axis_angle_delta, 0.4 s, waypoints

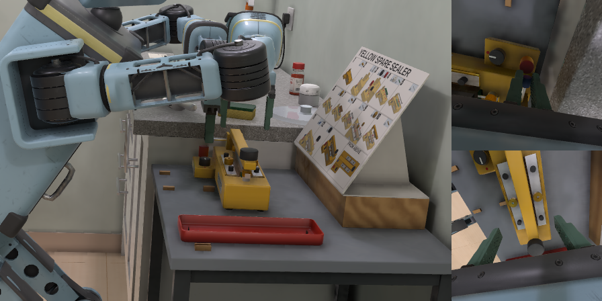R 459 0 171, 0 0 -100, 100 0 0, 88. L 398 185 87, 0 0 -100, 1 100 0, 14. Base. Camera 217 -1636 536, 12 96 -25, 99 -10 9

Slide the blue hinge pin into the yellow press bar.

right position: -0.7 -5.6 4.6; rotation: -0.63 0.74 0.22 0.2
left position: 0.0 0.0 0.0; rotation: 0.43 -0.74 0.52 0.1; gripper: 0.0
base: 0.0 0.0 0.0
